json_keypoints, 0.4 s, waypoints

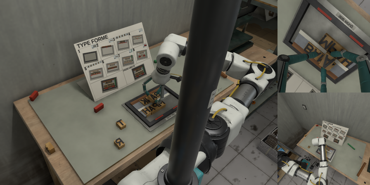R 427 -400 84, 23 -11 -97, -10 99 -13, 41, tips 0 -26 200, 24 14 199, -24 13 199. Base. Camera -117 242 854, 53 -52 -67, -66 -75 5
{"arm": {"points": [399.8, -387.3, 200.5, 430.2, -430.2, 88.5, 423.9, -370.1, 80.3], "thumb": [0.0, -26.0, 199.8], "index": [23.9, 13.6, 199.5], "middle": [-23.7, 13.3, 199.4]}, "base": [0.0, 0.0, 0.000]}

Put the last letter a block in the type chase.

{"arm": {"points": [369.6, -452.4, 195.1, 395.3, -492.7, 82.6, 397.9, -447.2, 76.3], "thumb": [0.0, -26.2, 199.8], "index": [6.8, 11.7, 195.5], "middle": [-6.8, 11.2, 195.4]}, "base": [0.0, -0.1, 0.000]}
